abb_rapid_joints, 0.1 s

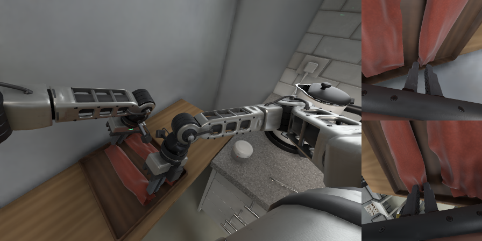R joints 58 41 -82 126 -100 62 -119, 272 -9 38, -18 54 -82, 24 -78 -57, 10. L joints 92 -1 -117 72 -99 97 -91, 484 78 43, 15 59 -79, -31 79 53, 13. Torso joints 484. Base. Head -22 45. Camera 115 -30 449, 66 -27 -71, -37 -93 0
T_ROB_R: MoveAbsJ [57.8,41.4,-81.6,125.8,-100.5,62.0,-119.3], vmax, fine, tool0;
T_ROB_R: g_MoveTo 10.0;
T_ROB_L: MoveAbsJ [91.9,-1.5,-117.1,72.2,-99.0,97.0,-90.8], vmax, fine, tool0;
T_ROB_L: g_MoveTo 13.5;
Set_torso [483.6];
Set_base [0.0,0.0,0.0];
Set_head [-22.0,45.0];

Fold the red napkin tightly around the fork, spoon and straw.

T_ROB_R: MoveAbsJ [59.6,41.5,-81.1,127.1,-100.2,64.2,-117.8], vmax, fine, tool0;
T_ROB_R: g_MoveTo 12.5;
T_ROB_L: MoveAbsJ [92.9,-0.8,-116.0,73.6,-98.6,96.7,-90.1], vmax, fine, tool0;
Set_base [0.1,0.0,0.0];
